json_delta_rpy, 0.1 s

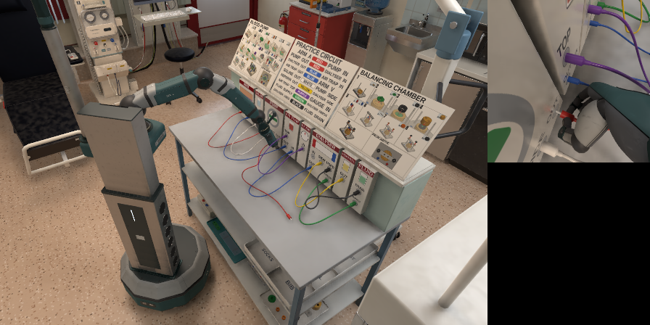R 419 -599 907, 69 -2 -72, -60 -56 -57, 1, tips 18 35 106, 19 57 109, 7 46 62. Base. Camera -1048 -768 1978, 75 18 -64, 23 -97 0

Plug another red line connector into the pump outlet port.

{"arm": {"position": {"x": 0.3, "y": -0.8, "z": 0.4}, "grip": 0.00}}
